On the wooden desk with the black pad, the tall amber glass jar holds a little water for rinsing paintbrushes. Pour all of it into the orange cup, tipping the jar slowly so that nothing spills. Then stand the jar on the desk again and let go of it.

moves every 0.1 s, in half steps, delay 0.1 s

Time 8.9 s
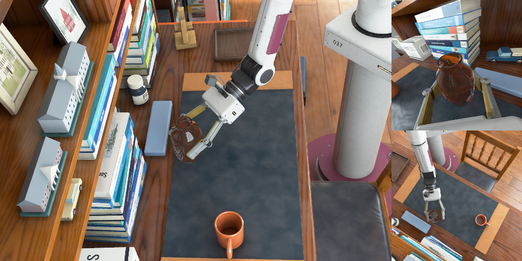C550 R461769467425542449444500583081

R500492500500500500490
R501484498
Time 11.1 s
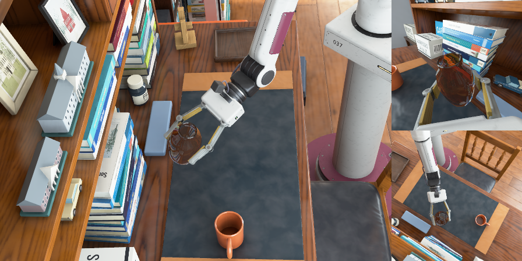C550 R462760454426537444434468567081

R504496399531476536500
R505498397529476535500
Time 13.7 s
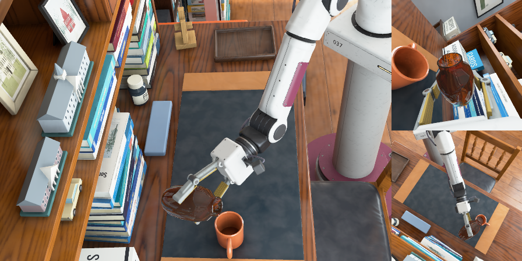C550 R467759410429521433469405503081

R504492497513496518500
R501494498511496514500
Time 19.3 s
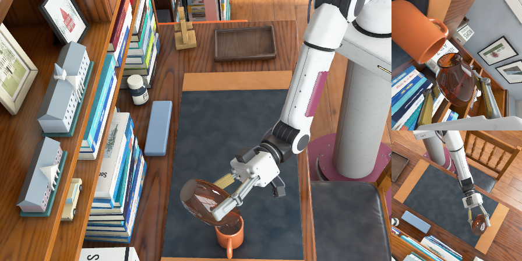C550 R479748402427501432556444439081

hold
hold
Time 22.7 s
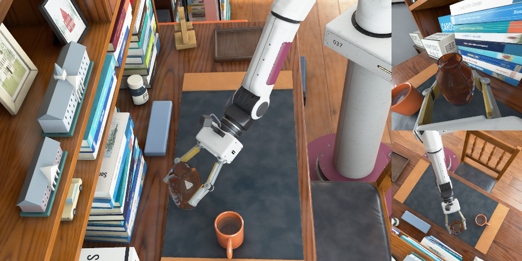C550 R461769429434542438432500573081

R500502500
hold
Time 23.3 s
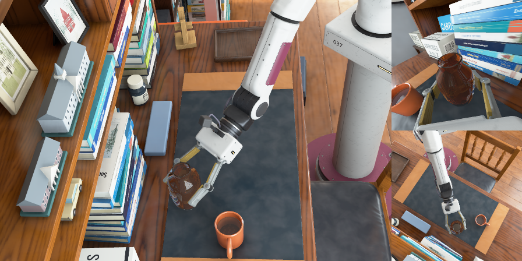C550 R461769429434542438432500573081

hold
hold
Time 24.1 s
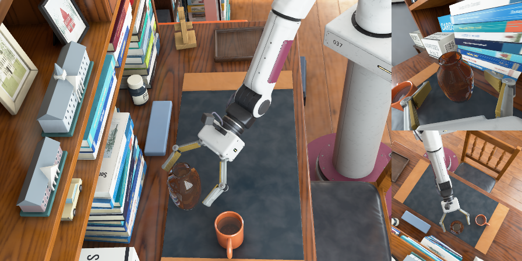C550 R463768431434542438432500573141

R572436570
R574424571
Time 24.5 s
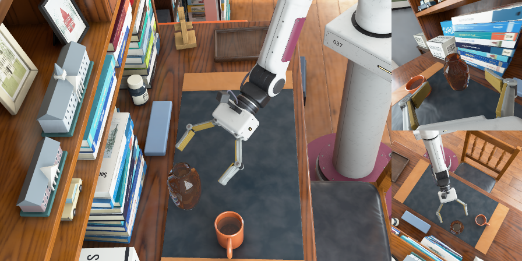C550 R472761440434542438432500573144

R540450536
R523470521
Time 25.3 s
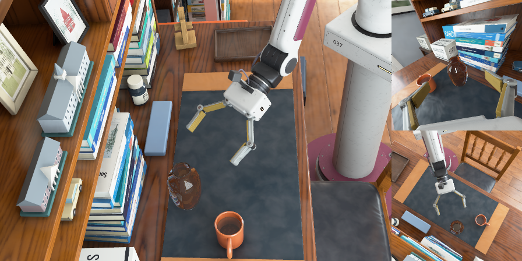C550 R480751447434542438432500573144

hold
hold
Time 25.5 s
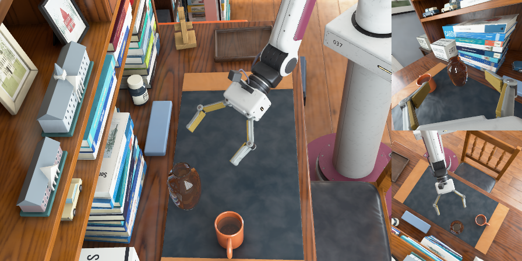C550 R480751447434542438432500573144

hold
hold
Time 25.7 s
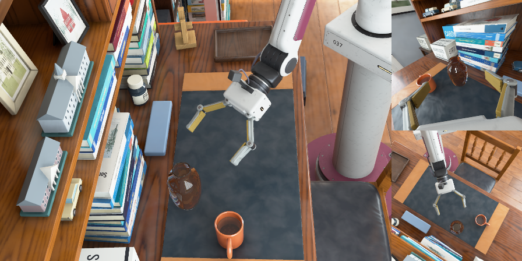C550 R480751447434542438432500573144

hold
hold
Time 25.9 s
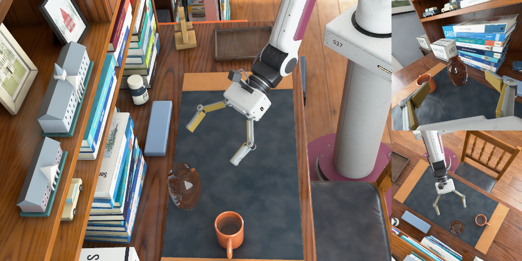C550 R480751447434542438432500573144

hold
hold
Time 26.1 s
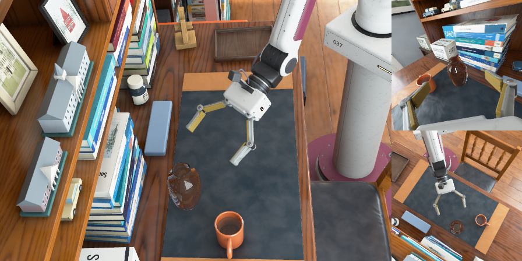C550 R480751447434542438432500573144

hold
hold
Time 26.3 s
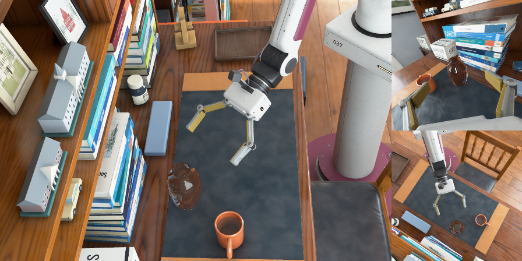C550 R480751447434542438432500573144

hold
hold
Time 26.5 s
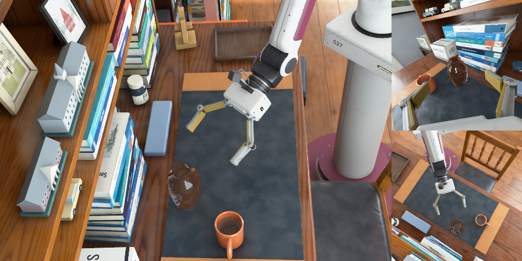C550 R480751447434542438432500573144

done
